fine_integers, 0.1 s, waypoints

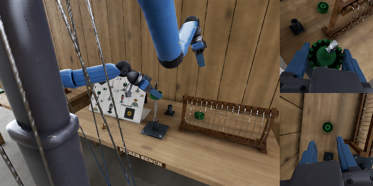R 600 -349 1108, 9 -33 -94, -97 -26 0, 40. L 374 -157 986, 49 -56 -67, -75 -66 0, 64. Base. Camera -331 -381 1309, 84 38 -40, 40 -92 -3
60024,-34881,110845,23049,-17685,4022,4043,37445,-15652,98624,23697,-10627,10579,6352,0,0,0

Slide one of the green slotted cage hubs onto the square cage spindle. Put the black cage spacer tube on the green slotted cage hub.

59928,-34896,110854,23059,-17548,4072,4043,37311,-15673,94919,23771,-10593,10536,5358,-4,27,0
